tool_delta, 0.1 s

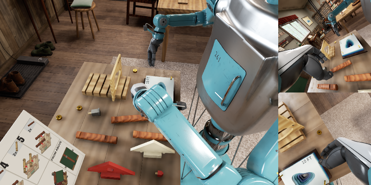R 77 654 854, -1 52 -85, -22 83 51, 11, tips 16 35 124, 21 61 125, 6 61 125. L 8 515 431, -6 98 17, 31 18 -93, 43, tips 15 -18 124, 21 -76 125, 4 -76 125. Base. Camera 748, 0 72 69, 100 -1 0

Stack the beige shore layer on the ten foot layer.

R532505488499510473501t500499500i500500500m498500500 L500500500500500500499t499500500i500500500m500501499 B500500500
